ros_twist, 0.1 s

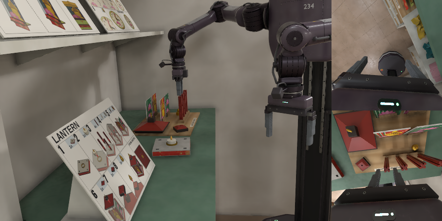R 215 -576 169, 0 0 -100, -84 -54 0, 36. L 503 144 160, 0 0 -100, 0 -100 0, 110. Base. Camera 1336 541 479, -65 -72 -25, -73 68 -7

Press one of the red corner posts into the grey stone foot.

right_twist: {linear: {x: 0.007, y: -0.004, z: -0.067}, angular: {x: 0.00, y: 0.00, z: 0.00}}
right_gripper: {position: 0.036}
left_twist: {linear: {x: 0.000, y: 0.000, z: 0.000}, angular: {x: 0.00, y: 0.00, z: 0.00}}
left_gripper: {position: 0.110}
cmd_vel: {linear: {x: 0.000, y: 0.000}, angular: {z: 0.00}}
